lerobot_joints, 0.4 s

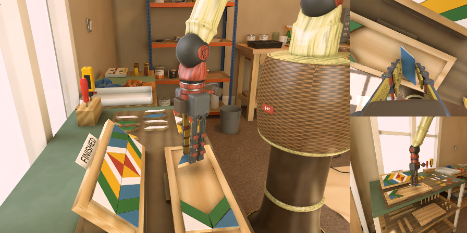R joints -16 31 39 83 -1 27 6, 579 158 82, 0 -1 -100, 20 -98 1, 34. Torso joints 373. Base. Camera 837 759 445, -31 -88 -37, -94 34 -1
{"j1.pos": -16.2, "j2.pos": 31.5, "j3.pos": 38.6, "j4.pos": 82.8, "j5.pos": -1.0, "j6.pos": 27.0, "j7.pos": 5.7, "grip.pos": 26, "t1.pos": 373.2, "forward.pos": 0.0, "left.pos": 0.0, "turn_left.pos": 0.0}

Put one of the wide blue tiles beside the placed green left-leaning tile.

{"j1.pos": -24.7, "j2.pos": 35.7, "j3.pos": 36.0, "j4.pos": 77.5, "j5.pos": 0.1, "j6.pos": 30.8, "j7.pos": 1.9, "grip.pos": 20, "t1.pos": 373.2, "forward.pos": 0.1, "left.pos": 0.2, "turn_left.pos": 0.0}
